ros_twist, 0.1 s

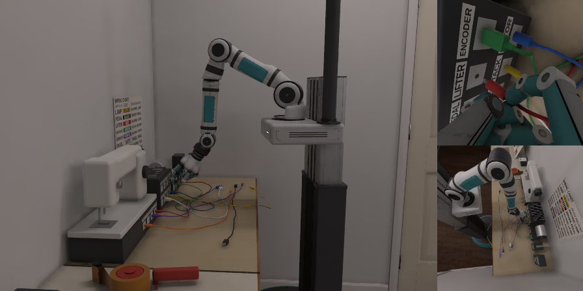R 552 -125 105, 57 -8 -82, -58 67 -47, 23, tips 0 24 113, 7 -4 132, -16 -19 81, -6 7 132, -27 -9 147. Base. Camera 384 1657 561, -1 -99 -15, -100 1 0

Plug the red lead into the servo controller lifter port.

twist: {linear: {x: 0.033, y: -0.003, z: -0.003}, angular: {x: -0.01, y: -0.03, z: 0.00}}
gripper: {position: 0.008}
thumb: {thumb_x: 0.000, thumb_y: 0.000, thumb_z: 0.000}
index: {index_x: 0.000, index_y: 0.000, index_z: 0.000}
middle: {middle_x: 0.000, middle_y: 0.000, middle_z: 0.000}
ring: {ring_x: 0.000, ring_y: 0.000, ring_z: 0.000}
little: {little_x: 0.000, little_y: 0.000, little_z: 0.000}
cmd_vel: {linear: {x: 0.000, y: 0.000}, angular: {z: 0.00}}
